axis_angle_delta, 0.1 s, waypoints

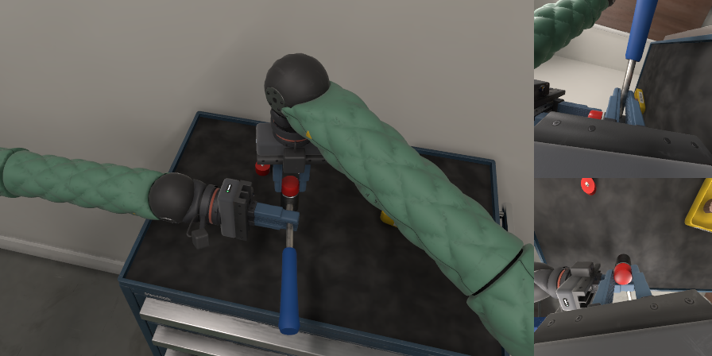R 681 -231 167, -1 0 -100, 38 -92 -1, 30. L 637 -250 125, 14 -99 0, -1 0 -100, 10. Camera 177 -386 817, 59 23 -77, 36 -93 0

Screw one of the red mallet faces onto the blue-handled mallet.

right position: 0.0 0.1 0.0; rotation: 0.00 0.00 -1.00 46.6; gripper: 0.0
left position: 0.1 0.0 0.0; rotation: -0.61 0.70 0.36 0.5; gripper: 0.0
